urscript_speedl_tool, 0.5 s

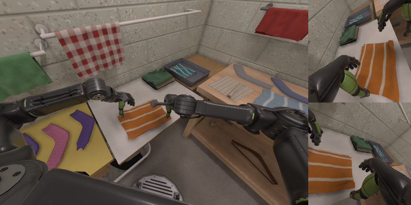R 70 449 355, -10 99 11, 0 -11 99, 79, tips 15 0 124, 21 94 125, 4 94 125, -12 94 122, -27 94 107. L -144 448 350, 4 99 -12, -39 -10 -91, 81, tips 15 2 125, 21 -95 125, 4 -95 126, -13 -95 122, -27 -93 108. Base. Head 12 48. Camera 576, 0 74 67, 100 0 0

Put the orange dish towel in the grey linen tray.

speedl(in_tool([0.040, -0.024, 0.003, 0.00, 0.00, 0.58]), a=5) # right
rq_move(19) # right
set_thumb([-0.001, -0.007, 0.000]) # right
set_index([0.000, 0.007, 0.000]) # right
set_middle([0.000, 0.006, 0.000]) # right
set_ring([0.000, 0.006, 0.000]) # right
set_little([-0.002, 0.005, -0.002]) # right
speedl(in_tool([-0.020, -0.069, -0.002, 0.04, 0.05, 0.47]), a=5) # left
rq_move(13) # left
set_thumb([0.000, 0.007, 0.000]) # left
set_index([0.000, -0.007, 0.000]) # left
set_middle([0.000, -0.006, 0.000]) # left
set_ring([0.000, -0.006, 0.000]) # left
set_little([0.002, -0.002, -0.002]) # left
set_base([0.000, 0.000, 0.000])
set_head([0.00, 0.00])
